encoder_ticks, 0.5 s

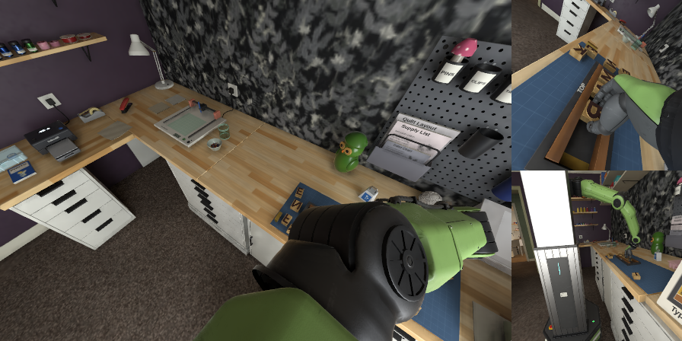R joints -55 50 56 37 46, 39 -548 772, 0 0 -100, 100 8 0, 33, tips 15 21 124, 23 70 126, 6 69 126, -10 43 56. Torso joints 820. Base. Head -48 50. Camera 102 -58 1571, 43 -48 -77, -74 -67 0
1420,2616,2684,2473,2576,33,15,21,124,23,70,126,6,69,126,-10,43,56,820,0,0,2048,1502,2616

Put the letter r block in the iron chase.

1421,2626,2707,2451,2586,18,16,37,121,23,63,124,6,62,123,-10,42,56,820,0,0,2048,1503,2616
